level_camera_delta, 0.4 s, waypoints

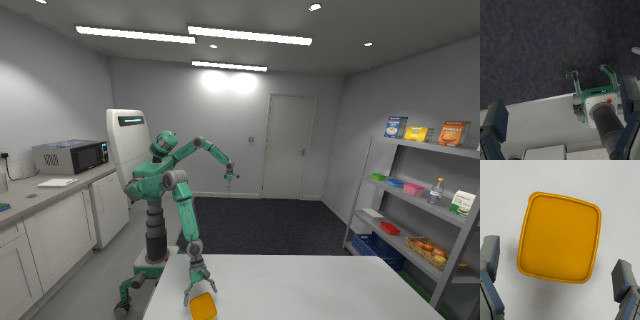R -123 809 609, 22 89 -40, -87 0 -49, 116. L -61 658 1510, 0 100 0, 5 0 -100, 116. Base. Camera 880, 2 25 97, 100 -6 0

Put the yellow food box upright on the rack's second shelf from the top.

R511541481500500499495 L500500500 B500500500
